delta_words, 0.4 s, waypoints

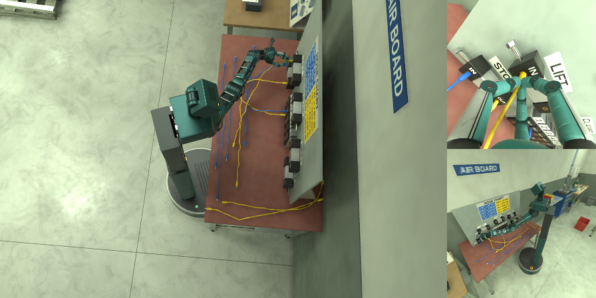R 434 1885 1170, 95 31 -8, 8 -47 -88, 3, tips 0 -10 152, 7 4 150, -10 6 152. Base. Camera 2122, 3 95 30, 100 -3 0

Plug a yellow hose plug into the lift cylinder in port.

R up 2 near 2 tipaway 0 open 14t500492501i507504502m496502501 B500500499
